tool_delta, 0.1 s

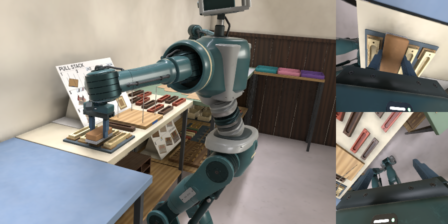R 144 261 1597, 0 100 2, 83 -1 56, 110. L -241 442 1070, 0 100 0, -92 0 39, 49. Base. Camera 493, 2 30 95, 100 -6 0

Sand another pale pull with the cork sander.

R500499500 L471501503500500500488 B500500500
